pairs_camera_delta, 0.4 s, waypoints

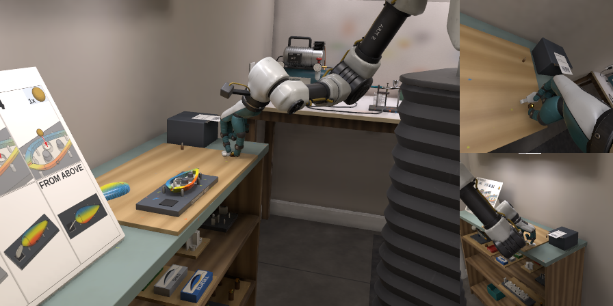R 7 -9 1177, -4 96 29, -58 -26 77, 10, tips 15 29 125, 15 64 125, 6 44 75, -10 41 66, -21 39 60. Base. Camera 352, 3 -96 -28

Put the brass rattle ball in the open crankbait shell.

position x=+2 y=+2 z=-2 rotation rx=+2.5 ry=-0.5 rz=+1.9 grip=+1 thumb thumb_x=+0 thumb_y=+0 thumb_z=+0 index index_x=+0 index_y=+2 index_z=+1 middle middle_x=+0 middle_y=+0 middle_z=+0 ring ring_x=+0 ring_y=+0 ring_z=-1 little little_x=+0 little_y=+0 little_z=+0 | base forward=+0 left=+0 turn_left=+0.0
